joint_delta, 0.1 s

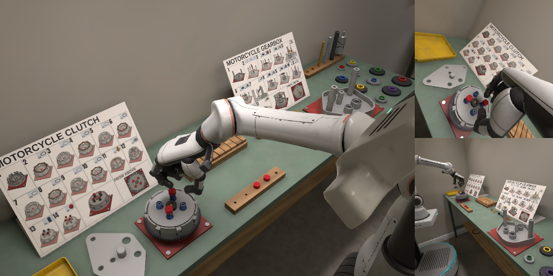R joints -27 -10 118 8 46 -46, 462 287 1007, -2 -1 -100, 65 76 -2, 17, tips 24 40 155, 24 94 156, 9 62 105, -14 57 91, -31 56 82. Torso joints 415. Base. Camera -198 437 1727, 74 -26 -63, -34 -94 -1

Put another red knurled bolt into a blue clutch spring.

R518467525429484623499t500500500i500500500m500500501r500500502l501500502 B500500500
